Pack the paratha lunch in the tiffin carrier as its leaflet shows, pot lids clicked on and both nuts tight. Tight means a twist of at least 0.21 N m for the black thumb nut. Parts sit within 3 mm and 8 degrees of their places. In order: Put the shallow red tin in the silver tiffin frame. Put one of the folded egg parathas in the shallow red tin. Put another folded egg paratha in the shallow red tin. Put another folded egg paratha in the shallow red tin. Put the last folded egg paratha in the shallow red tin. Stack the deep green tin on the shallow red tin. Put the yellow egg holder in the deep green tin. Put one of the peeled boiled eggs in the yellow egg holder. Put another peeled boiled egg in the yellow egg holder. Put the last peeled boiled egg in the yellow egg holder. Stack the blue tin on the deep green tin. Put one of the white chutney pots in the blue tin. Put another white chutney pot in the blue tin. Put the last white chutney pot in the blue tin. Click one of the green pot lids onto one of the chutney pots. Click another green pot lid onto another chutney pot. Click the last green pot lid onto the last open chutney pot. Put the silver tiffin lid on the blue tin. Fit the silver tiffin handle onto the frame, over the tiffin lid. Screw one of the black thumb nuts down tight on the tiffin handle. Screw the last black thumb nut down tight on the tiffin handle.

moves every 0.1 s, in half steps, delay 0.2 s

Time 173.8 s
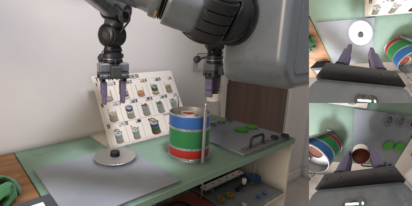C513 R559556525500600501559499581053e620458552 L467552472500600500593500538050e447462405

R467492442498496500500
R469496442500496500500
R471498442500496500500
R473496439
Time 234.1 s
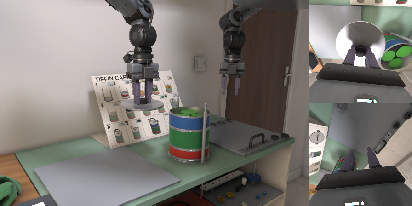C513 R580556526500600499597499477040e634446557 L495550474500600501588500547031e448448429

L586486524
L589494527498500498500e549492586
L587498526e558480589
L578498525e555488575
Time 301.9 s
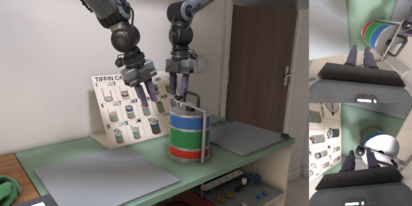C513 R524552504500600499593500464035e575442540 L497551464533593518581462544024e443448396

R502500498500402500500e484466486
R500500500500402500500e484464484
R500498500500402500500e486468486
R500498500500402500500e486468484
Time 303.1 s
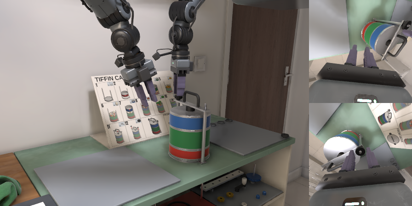C513 R524552504500600501465499594035e569430534 L497551464533593518581462544024e443448396

R500500500500402500500e500502500
R500500500500402500500e500500500
R500500500500400500500e502502502
R500500500500406500500e500498500
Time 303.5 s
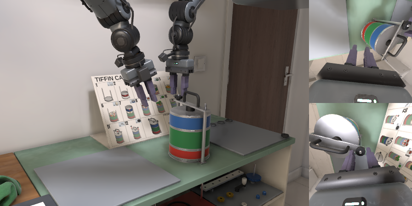C513 R524552504499600501410499544035e568429534 L497551464533593518581462544024e443448396

R500500500500418500500
R500502500500434500500
R500510500500450500500
R500514500500466500500
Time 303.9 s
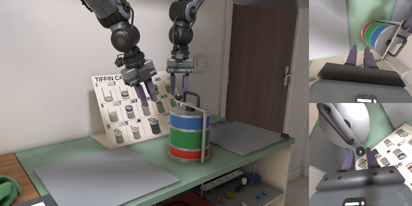C513 R524552504499600500401499483035e567428532 L497551464533593518581462544024e443448396

R500514500500482500500
R500510500500492500500
hold
R498502500
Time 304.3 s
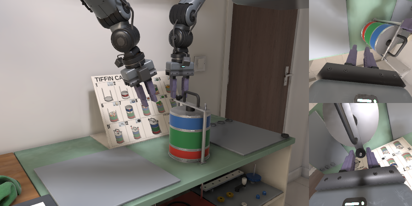C513 R524555504499600500406499466035e566428531 L497551464533593518581462544024e443448396

hold
hold
R500500500500500500495
hold
hold
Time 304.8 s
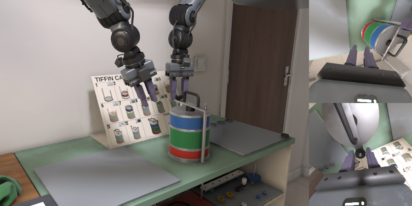C513 R524556504499600500406499466035e566429531 L497551464533593518581462544024e443448396

R500498500500500500495
hold
R500498498500500500495
hold
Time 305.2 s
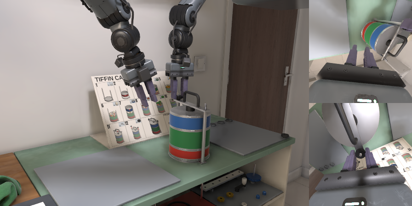C513 R524556504499600500406499466029e566429531 L497551464533593518581462544024e443448396

R500498498500500500495
R500498500500508500500
R500500500500522500500
R500500500500542500500
R500498500500562500500
R500498500500578500500
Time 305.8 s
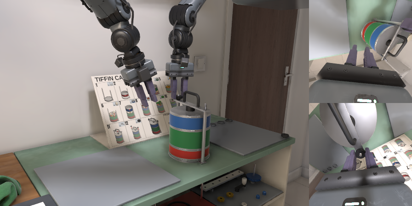C513 R524556504499600501401499483029e567430532 L497551464533593518581462544024e443448396

R500498500498590500500
R500500500498598500500
R500500500500600500500
R500500500500600500500
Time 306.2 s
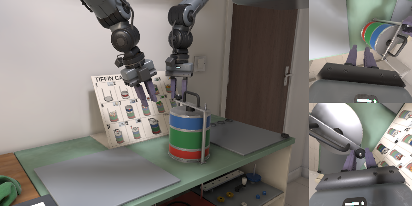C513 R524556504500600500412499548029e570437536 L497551464533593518581462544024e443448396

R500500500500600500500e514528512
R500500500500600500500e514526510
R500500498500600500500e516530510
R500500498500594500500e513528508
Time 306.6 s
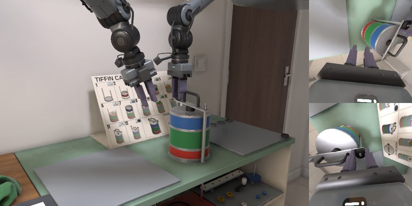C513 R524556504500600501471499596029e574443539 L497551464533593518581462544024e443449396

R500498498500582500500
R500500498500564500500
R500500498498542500500
R500500498498524500504
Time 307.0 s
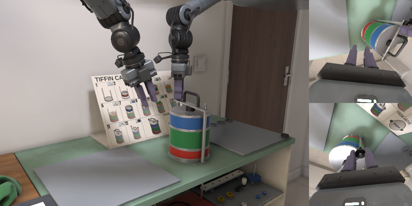C513 R524556504501600501532499595029e576449541 L497551464533593518581462544024e443449396

R500500500500510500500
hold
hold
hold
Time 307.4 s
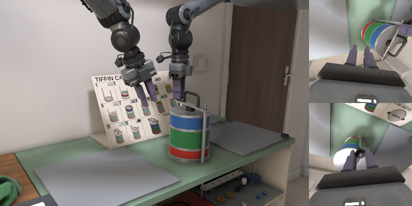C513 R524556504501600500543499591029e577450541 L497551464533593518581462544024e443449396

hold
R500500500500528500500
R500500500500558500500
R500500500500568500500
R500500500500568500500
R500500500500566500500
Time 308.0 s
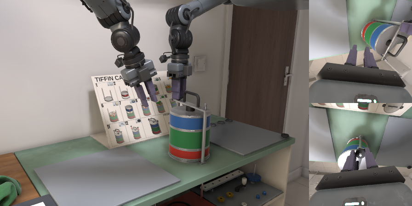C513 R524556504501600500571499570029e578453541 L497551464533593518581462544024e443449396

R500500500500562500500
R500500500500538500500
R500500500500514500500
hold
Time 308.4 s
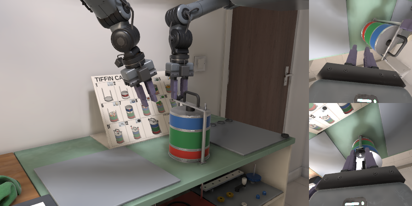C513 R524556504501600500594499535029e580457542 L497551464533593518581462544024e443449396

hold
R500500500500528500500e502502500
R500500500500558500500e500496500
R498500500500568500500e498492500
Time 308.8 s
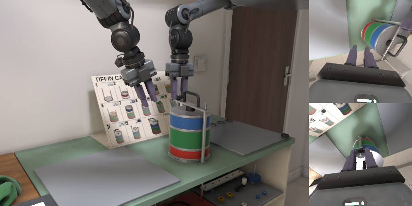C513 R524556504501600500597499526029e580458542 L497551464533593518581462544024e443448396

R498500500500568500500e500502500
R498500500500568500500e500500500
R498500500500564500500e498492500
R498500500500540500504e498494500
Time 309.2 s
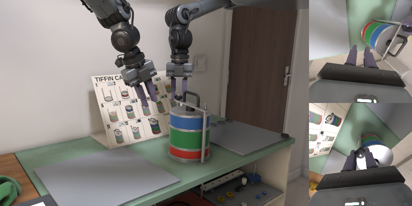C513 R525556504500600500597499474030e580457542 L497551464533593518581462544024e443448396

hold
hold
hold
hold
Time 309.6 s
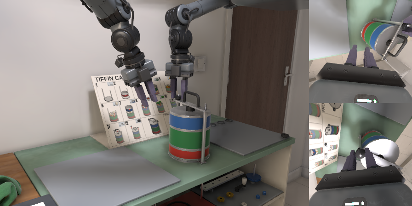C513 R525556504501600500591499458029e579456541 L497551464533593518581462544024e443448396

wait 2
R498500498500530502500
R498500498500558502500e506512501
R498500500500568500500e500496500
R500500502500568500500e498494500
R500500502500568500500e504504501
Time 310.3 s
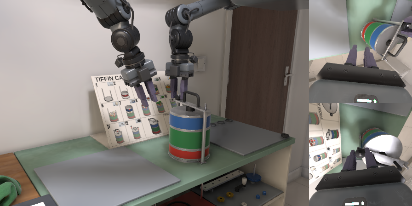C513 R524556504500600499575500434029e580457541 L497551464533593518581462544024e443448396

R500500502500564500500e500494500
R500500500500540500500e496488501
hold
hold
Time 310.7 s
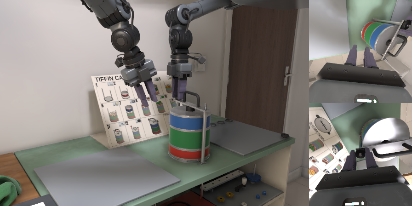C513 R524556504500600499537499407029e579456541 L497551464533593518581462544024e443448396

hold
R500500500500530500500
R500500500500560500500e506512501
R502500500500568500500e500496500
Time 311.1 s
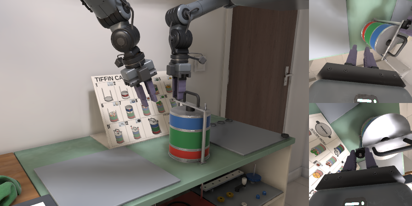C513 R524556504500600500532500405029e580457542 L497551464533593518581462544024e443448396

R502500500500568500500e500494500
R502500500500568500500e504508499
R500500500500564500500e506516501
R500500500500540500500
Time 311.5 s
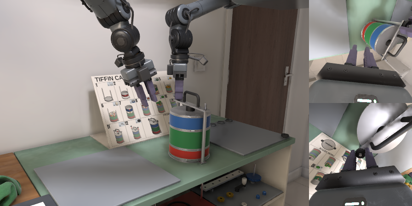C513 R525556504499600500481500402029e580457542 L497551465533593518581462544024e443448396

R500500500
hold
hold
R500500500500500500490
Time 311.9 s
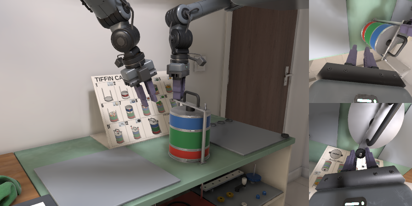C513 R524556504499600500458500409029e581459542 L497551464533593518581462544024e443448396

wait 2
R500500500500502500500
R500500500500506500500
R500500500500512500500
R500500500500516500500
R500500500500518500500
